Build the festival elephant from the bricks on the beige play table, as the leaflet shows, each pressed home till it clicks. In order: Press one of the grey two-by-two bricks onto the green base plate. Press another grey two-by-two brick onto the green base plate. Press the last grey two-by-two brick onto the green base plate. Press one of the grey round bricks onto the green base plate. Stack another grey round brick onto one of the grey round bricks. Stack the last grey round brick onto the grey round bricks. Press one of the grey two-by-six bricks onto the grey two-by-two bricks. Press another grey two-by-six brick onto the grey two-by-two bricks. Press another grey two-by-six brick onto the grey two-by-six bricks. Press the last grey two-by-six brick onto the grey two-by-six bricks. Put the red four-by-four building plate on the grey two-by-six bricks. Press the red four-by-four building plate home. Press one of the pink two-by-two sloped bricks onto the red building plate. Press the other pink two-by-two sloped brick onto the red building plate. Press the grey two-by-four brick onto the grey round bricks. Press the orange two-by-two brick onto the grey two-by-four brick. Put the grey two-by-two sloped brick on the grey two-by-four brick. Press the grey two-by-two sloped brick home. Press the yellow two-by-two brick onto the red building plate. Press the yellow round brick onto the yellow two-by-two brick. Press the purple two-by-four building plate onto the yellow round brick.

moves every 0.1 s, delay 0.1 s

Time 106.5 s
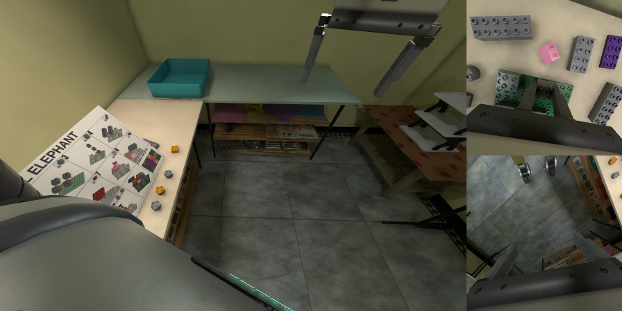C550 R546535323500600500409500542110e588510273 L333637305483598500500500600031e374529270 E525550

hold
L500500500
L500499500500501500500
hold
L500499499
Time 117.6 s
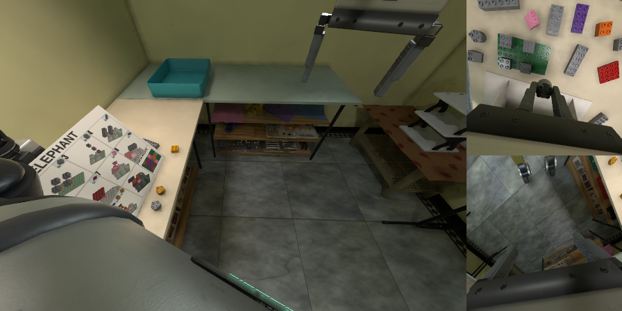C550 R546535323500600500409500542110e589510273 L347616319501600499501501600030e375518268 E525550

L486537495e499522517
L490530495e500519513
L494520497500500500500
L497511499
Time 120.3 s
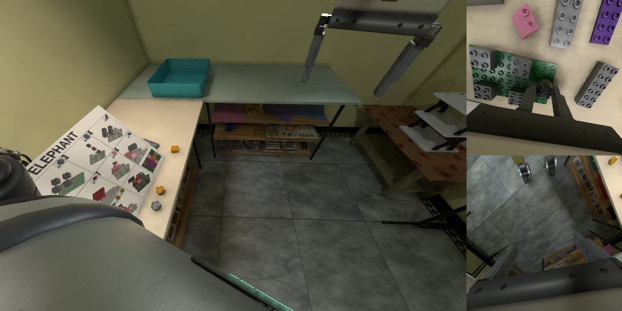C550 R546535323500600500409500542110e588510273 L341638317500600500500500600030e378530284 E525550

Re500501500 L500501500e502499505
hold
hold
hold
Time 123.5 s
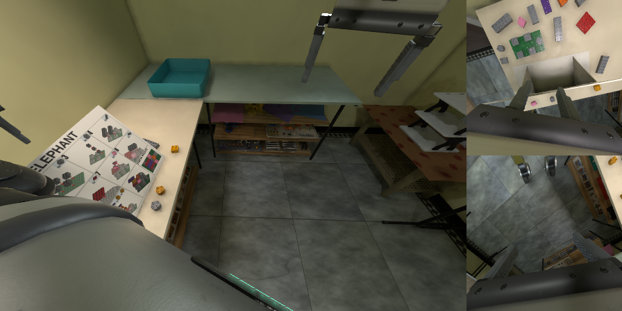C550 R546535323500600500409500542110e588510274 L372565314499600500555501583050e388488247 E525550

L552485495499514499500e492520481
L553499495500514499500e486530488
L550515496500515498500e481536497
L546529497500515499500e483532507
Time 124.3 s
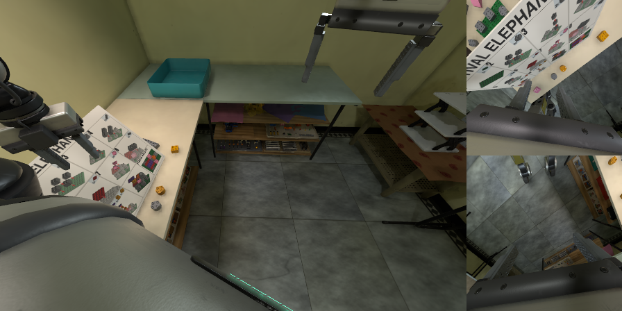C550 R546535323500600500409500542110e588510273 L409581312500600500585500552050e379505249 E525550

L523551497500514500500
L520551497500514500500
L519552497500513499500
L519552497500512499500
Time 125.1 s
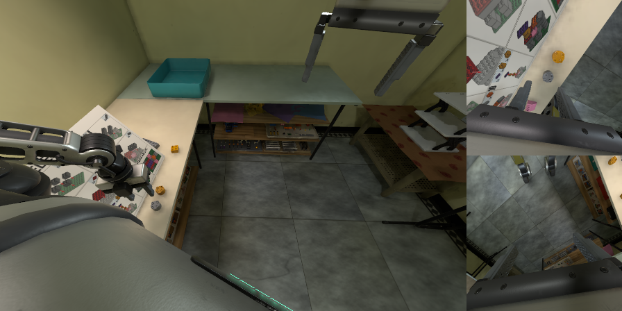C550 R546535323500600500409500542110e588510273 L426623309500600500597500524050e378521283 E525550

L506521500500500500500
L502513499
L500506499
hold
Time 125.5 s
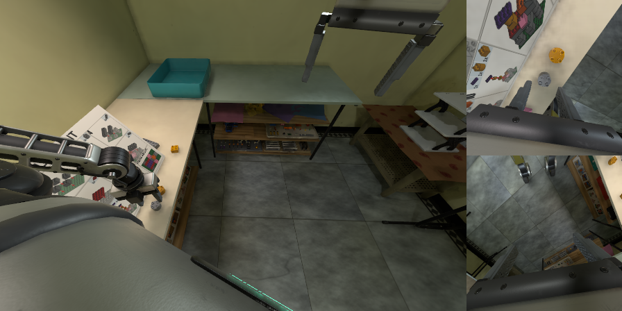C550 R546535323500600500409500542110e588510273 L427630309500600500597500524050e379525287 E525550

hold
L500510501
L500521502
L499524502
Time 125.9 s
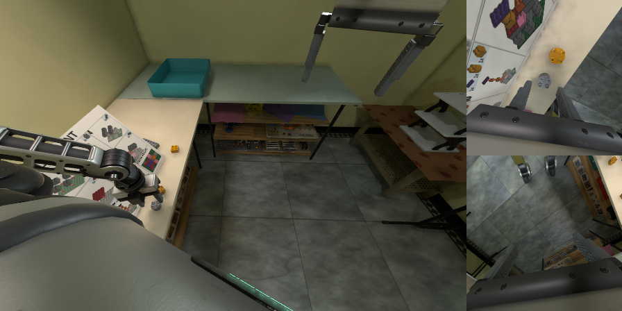C550 R546535323500600500409500542110e588510274 L427634310500600500597500524050e380528290 E525550

L498521502
L499514501
L500507501
L500503500
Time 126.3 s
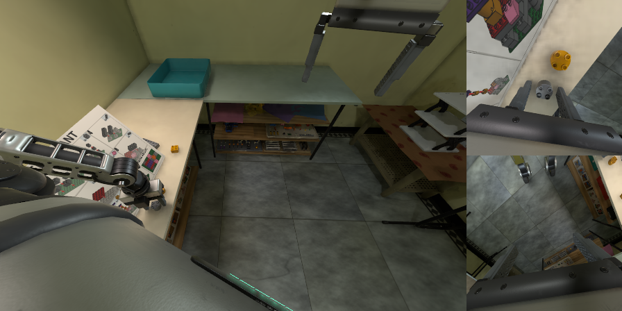C550 R546535323500600500409500542110e588510273 L427640310500600500597500524050e381532293 E525550

hold
hold
L500500500500500501460
L500500500500500501460
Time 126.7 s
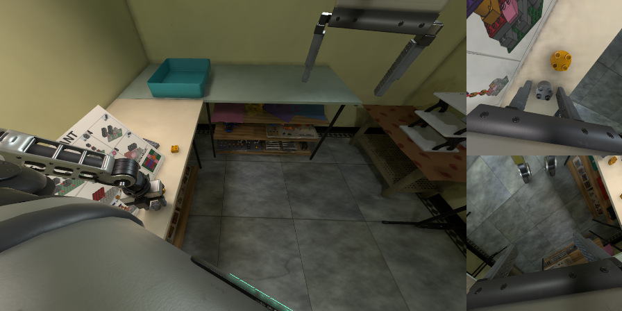C550 R546535323500600500409500542110e588510273 L427641310500600500597500524035e381532293 E525550

L500499500500500500465
hold
L500500500
hold
hold
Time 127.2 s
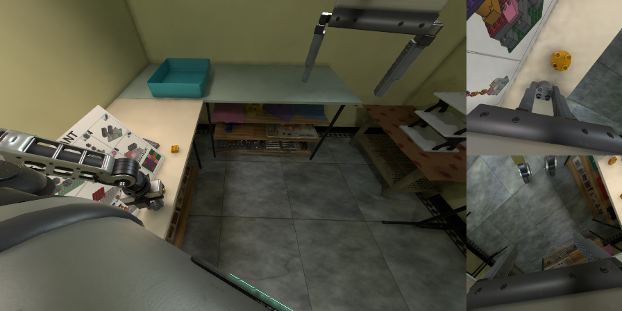C550 R546535323500600500409500542110e588510273 L427640310500600500597500524030e381532293 E525550

hold
L500487500
L499472501
L495459501
L489452501e489468466
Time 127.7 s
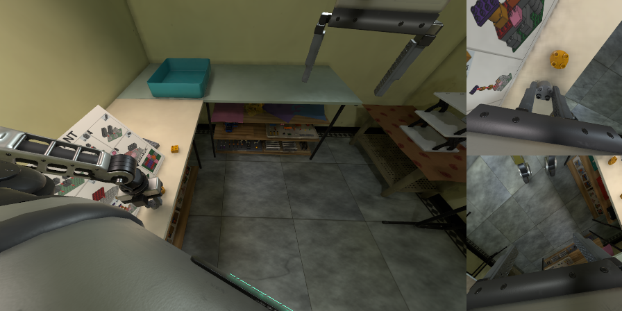C550 R546535323500600500409500542110e588510273 L426633310500600500597500524030e379525287 E525550

L484450500500501500500
L482451499
L481451501499502500500
L482451503499503500500
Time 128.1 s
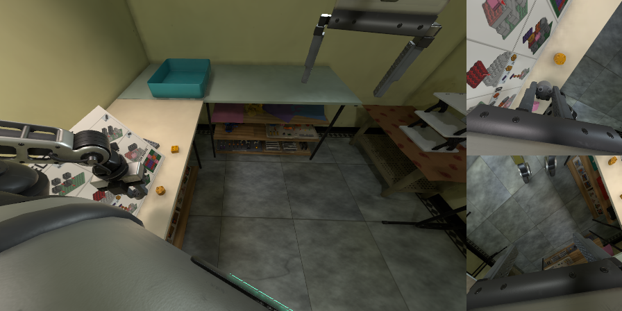C550 R546535323500600500409500542110e588510274 L420612310500600500597500523030e377512270 E525550

L481450503500503500500e504478459
L481449502500503500500e505484459
L481449502
L481449502500502500500
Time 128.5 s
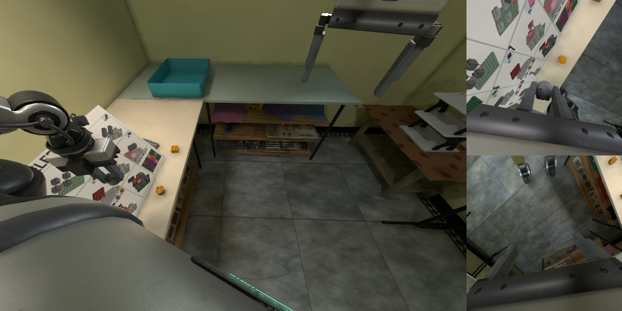C550 R546535323500600500409500542110e588510274 L412590311499600500598500519030e379504253 E525550

L479450502500503500500
L475451501499503500500
L468456502499503499500e504499481
L462462503e503501486
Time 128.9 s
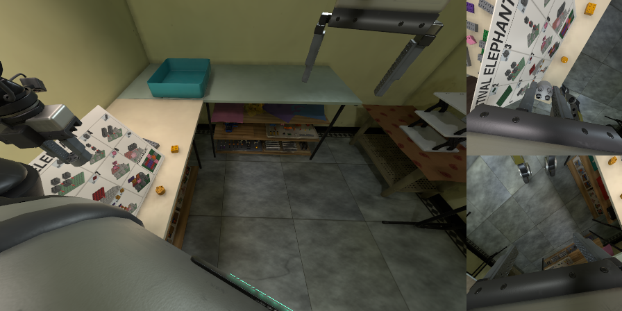C550 R546535323500600500409500542110e588510274 L402569312499600500599501515030e382501243 E525550

L455473503500502500500e502501491
L450484503500503501500e500502497
L448497504500503501500e497505502
L449510504500502500500e495508506
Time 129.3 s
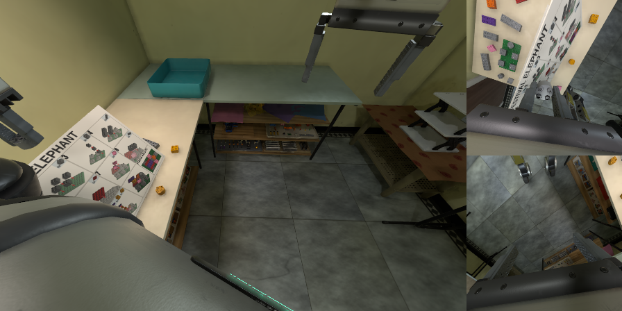C550 R546535323500600500409500542110e588510274 L383559313500600500599500511030e381502241 E525550

L454524505500502500500e494510508
L459534505500503501500e493513511
L466542505500503501500e492516512
L472548504500502501500
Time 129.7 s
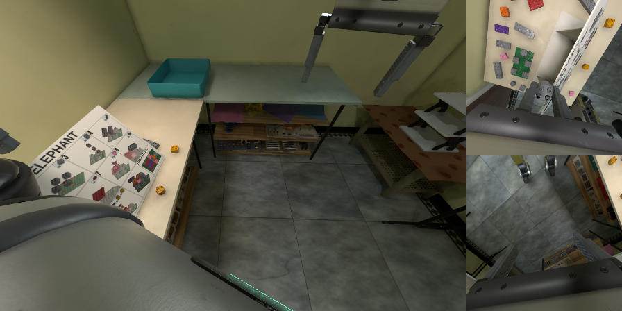C550 R546535323500600500409500542110e588510273 L364570315501600500600499507030e379508245 E525550

L476550503501502501500
L477551502501503501500
L479552501500503501500
L481552500500503501500e494520517
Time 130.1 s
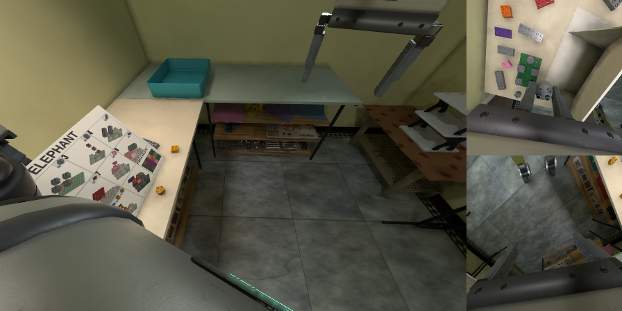C550 R546535323500600500409500542110e588510273 L354591315501600500600499504030e376514252 E525550

L483550501e495521517
L484547503501502500500e496521520
L484545504e497521524
L483543504e498523525
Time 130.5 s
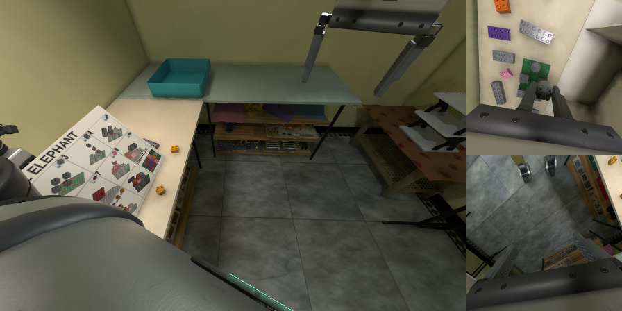C550 R546535323500600500409500542110e588510273 L346612316501600500600499500030e374524261 E525550

L486537503500500501500
L490529501
L495520500
L498513500
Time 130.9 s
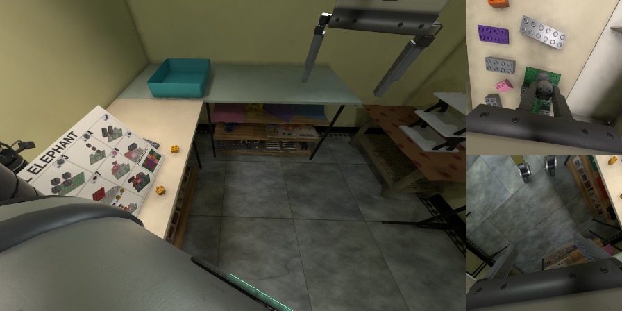C550 R546535323500600500409500542110e588510273 L341627317500600500600500500030e374530269 E525550

L500507500
hold
hold
hold
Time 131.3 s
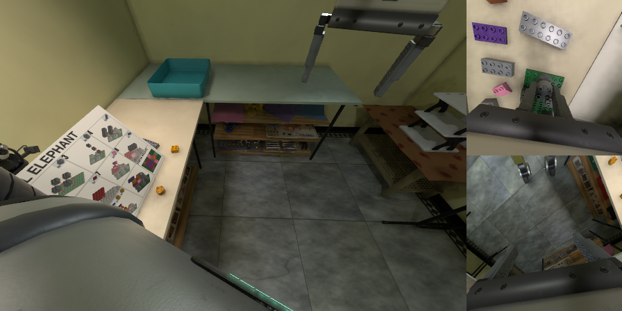C550 R546535323500600500409500542110e588510273 L341630317500600500600500500030e374531270 E525550

L500505502
L500510503500501500500
L500509503
L500504501
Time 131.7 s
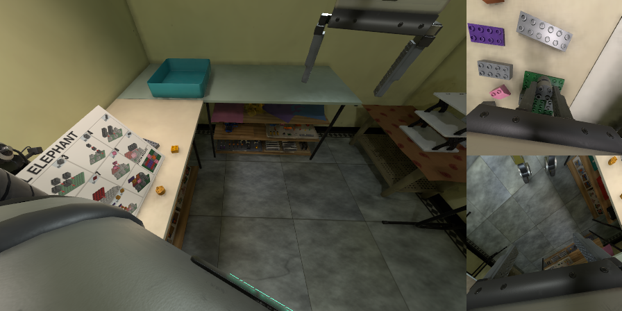C550 R546535323500600500409500542110e588510273 L341632318500600500600500499030e375533272 E525550

L500502500
hold
L500501500
L500501500
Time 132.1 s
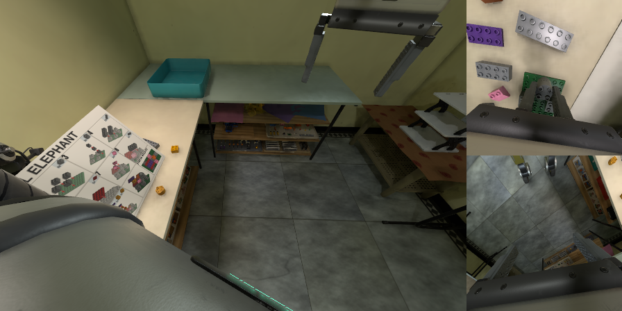C550 R546535323500600500409500542110e588510273 L341633318500600500600500499030e375533273 E525550

hold
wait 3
L500499499500499500500
L500499498
L499500498
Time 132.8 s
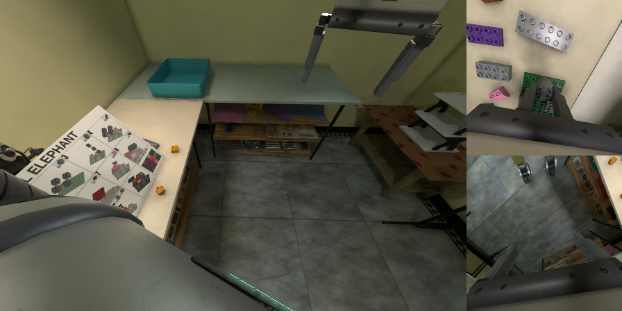C550 R546535323500600500409500542110e588510273 L341633318500600500600500500030e375533272 E525550

L500501499
L500501500
L500501500
L500501500
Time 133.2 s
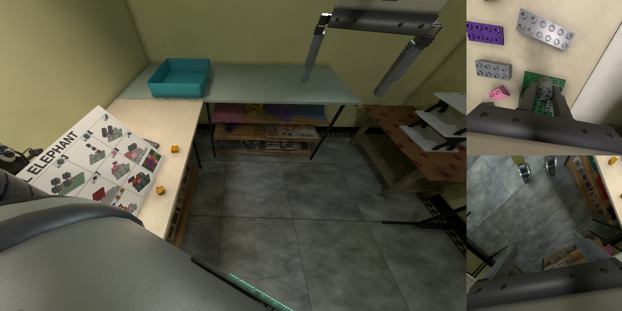C550 R546535323500600500409500542110e588510273 L341633317500600500600500500030e375533272 E525550

L500501501
L500501501
hold
hold
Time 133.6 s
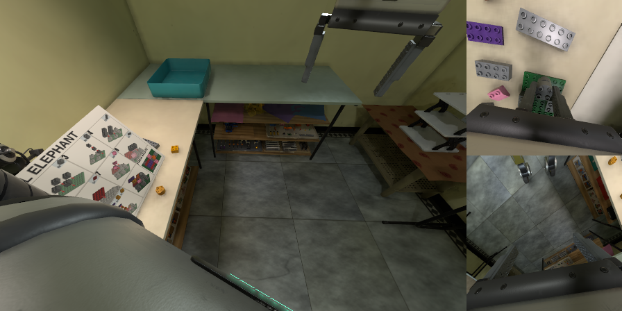C550 R546535323500600500409500542110e588510274 L341634317500600500600500500030e375533273 E525550

hold
L500505500
L500509501
L500508501500501500500
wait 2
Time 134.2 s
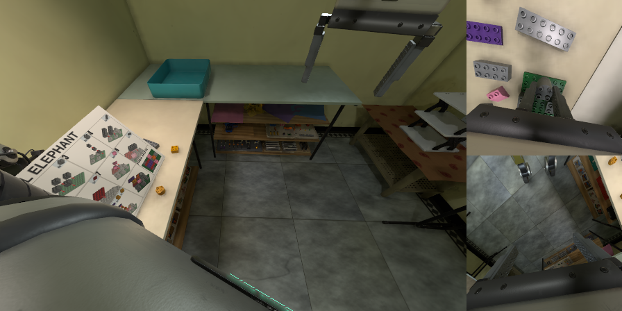C550 R546535323500600500409500542110e588510274 L340635318500600500600500500030e375534274 E525550

hold
L500504501
L499501501500500500515
L499501500500500500510
L500500499
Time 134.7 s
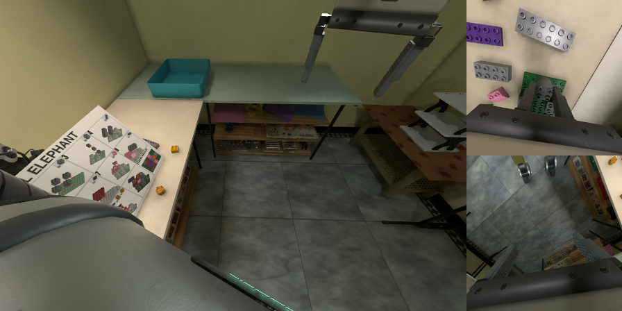C550 R546535323500600500409500542110e588510273 L341635318500600500600500500043e375534274 E525550

hold
L500498499
L500490499
L500480497
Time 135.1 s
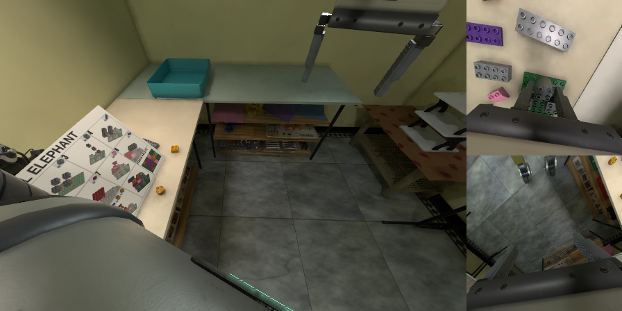C550 R546535323500600500409500542110e588510273 L341634317500600500600500500040e375533272 E525550

L500479488500497500500
L499485477500494500510e497491472
L498493469500489500500
L498498466500485499500
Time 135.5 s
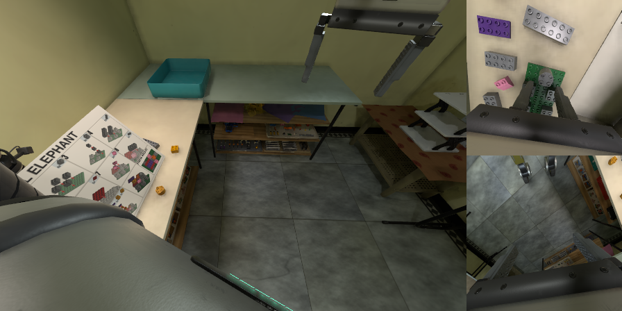C550 R546535323500600500409500542110e588510273 L340626311500600500600500506050e374528262 E525550

L498500464500482499500
L497500463500482500500
L497500461500482500500
L498500461500482500500
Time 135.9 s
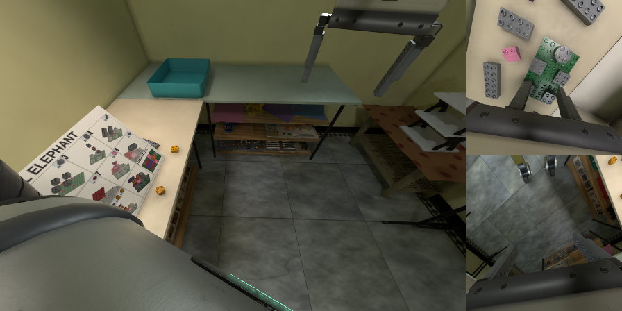C550 R546535323500600500409500542110e588510273 L339626295500600500595500531050e374524252 E525550

L498500462500481500500
L497500463500482500500e505495477
L498499464500484500500e505497477
L499499467500487500500
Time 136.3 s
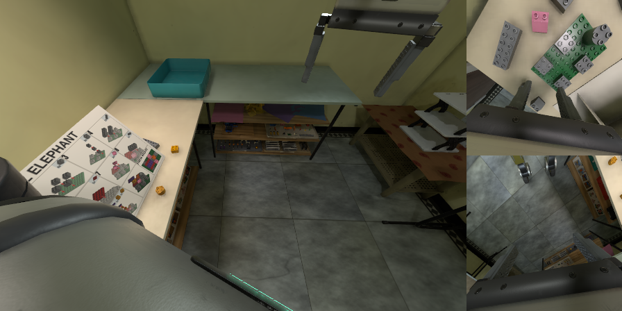C550 R546535323500600500409500542110e588510273 L338626279500600500583500555050e377521242 E525550

L500503472500492500500
L500508478
L499510488
L498509496
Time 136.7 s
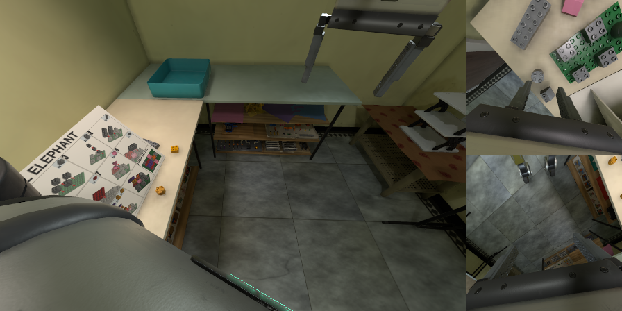C550 R546535323500600500409500542110e588510273 L338628268500600500578500563050e378522237 E525550

L499505501
hold
L500500500
hold
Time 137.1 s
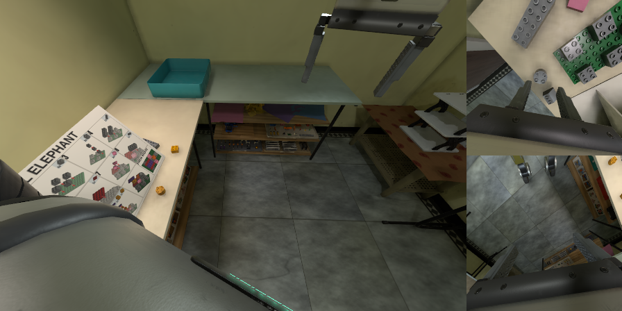C550 R546535323500600500409500542110e588510274 L338630268500600500578500563050e378523237 E525550

hold
L494503500
L488506499499500500500
L491511499
L497515500
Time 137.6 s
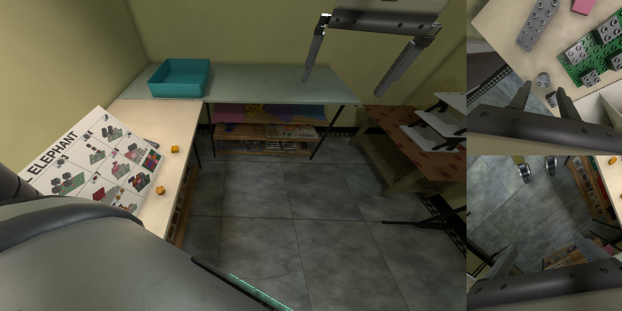C550 R546535323500600500409500542110e588510273 L335632268500600499578500563050e377527239 E525550

L499518500
L499519499
L500514500
L500507501
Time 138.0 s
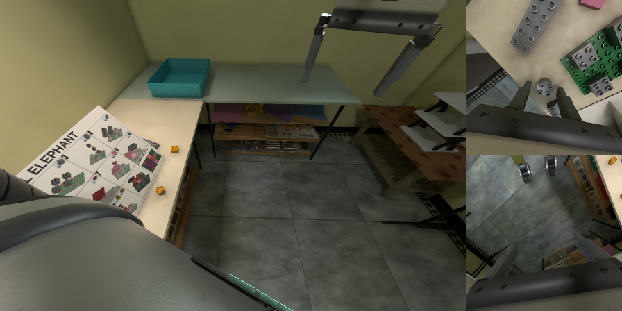C550 R546535323500600500409500542110e589510273 L334640268500600500578500563050e377533240 E525550

hold
hold
L500500500500500500460
L500500500500500500460
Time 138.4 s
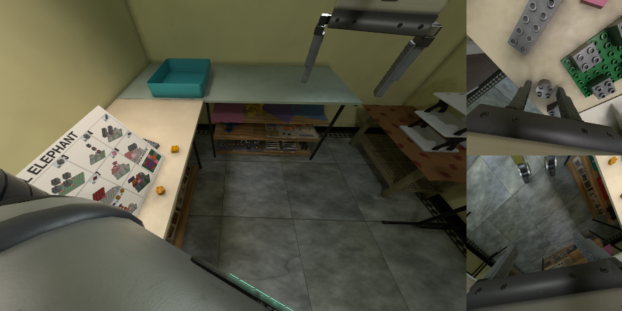C550 R546535323500600500409500542110e588510273 L334640268500600499578501563033e376533241 E525550

L500500500500500500467
hold
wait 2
L500489500
L500478502
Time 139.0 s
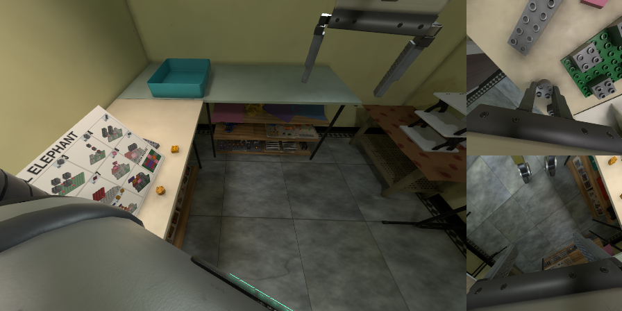C550 R546535323500600500409500542110e589510273 L334639268500600500578501563030e377532240 E525550

L501475510500501500500
L503480520500504499500
L504486529500510499500e498493510
L503490534500515500500e497499513
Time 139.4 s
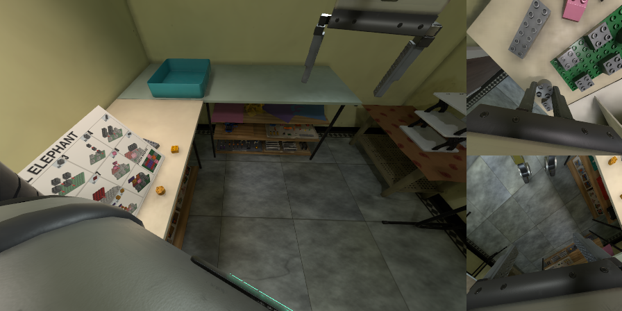C550 R546535323500600500409500542110e588510273 L335630275500600499582500557030e376525243 E525550

L505491537500518500500
L506491538500519500500
L505492537501519500500
L505493537501518500500
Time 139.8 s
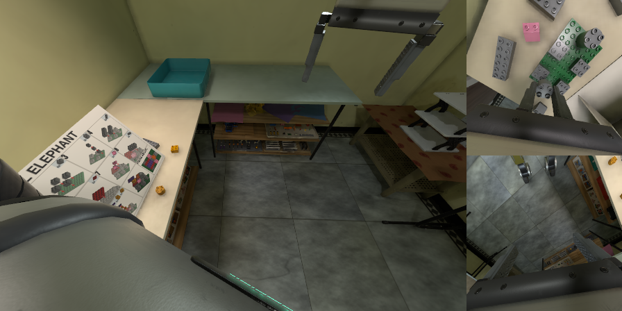C550 R546535323500600500409500542110e588510273 L337626291500600500594500533030e375524250 E525550

L505493537500518500500
L505493537500518500500
L505492536500516500500
L505493535500513500500
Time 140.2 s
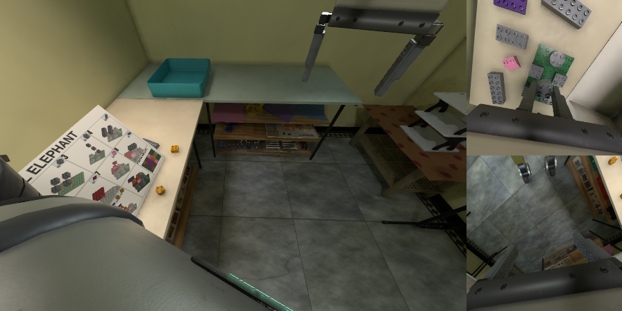C550 R546535323500600500409500542110e588510273 L339622307500600500600500508030e374525259 E525550

L504496530500509500500e500507518
L503501523
L501505513
L500507505
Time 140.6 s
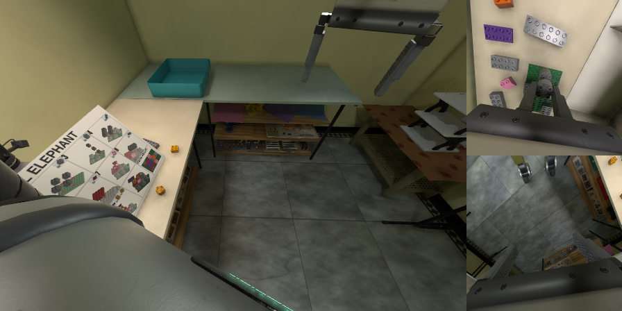C550 R546535323500600500409500542110e588510273 L341623317500600500600500500030e374528266 E525550

L499505501
hold
hold
hold
L501506501500501500500
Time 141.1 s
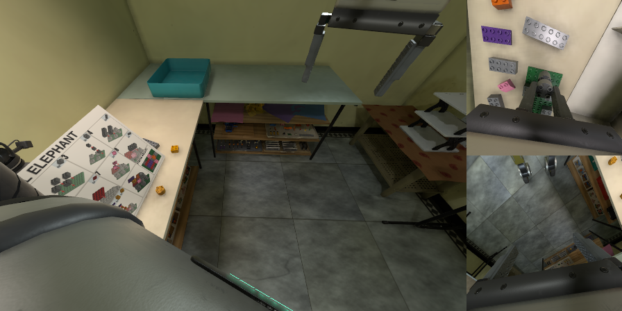C550 R546535323500600500409500542110e588510273 L341624317500600500600500500030e374529267 E525550

L501512502
L500510502
L500505501
L500503500
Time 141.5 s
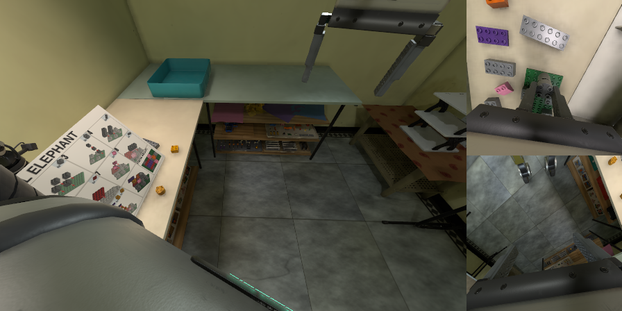C550 R546535323500600500409500542110e588510273 L341627318500600500600500499030e374530270 E525550

hold
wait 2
L500502501
hold
hold
